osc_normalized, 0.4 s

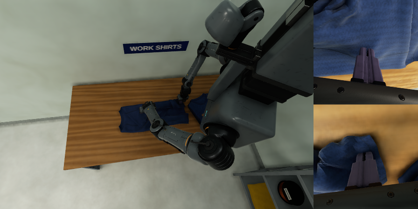R 203 -309 20, 0 0 -100, -79 -61 0, 3. L 492 -40 45, 39 -1 -92, 75 59 31, 2. Base. Camera 243 425 1271, 11 -43 -89, -91 -40 8

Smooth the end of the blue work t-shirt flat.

[0.000, 0.000, 0.003, 0.000, 0.000, 0.000, 0.86, 0.001, 0.000, 0.007, 0.000, 0.000, 0.000, 0.88, 0.000, 0.000, 0.000]
